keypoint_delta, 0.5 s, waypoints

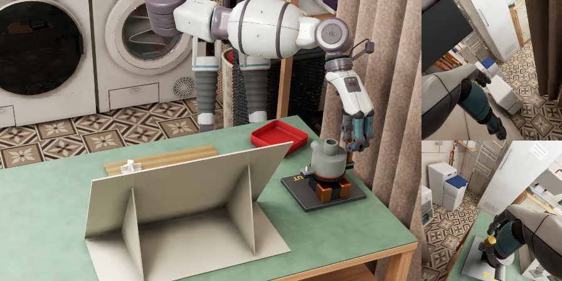R 362 894 1432, 0 100 0, 27 0 -96, 23, tips 21 37 154, 34 83 154, 9 77 155. L 946 837 1780, 0 100 0, -12 0 99, 119, tips 21 13 152, 30 -130 154, 6 -130 154. Camera 1035, 1 53 85, 100 -2 0

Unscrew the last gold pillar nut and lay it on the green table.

R499501499493500473507500531t502526491i498486496m499488494 L499499500
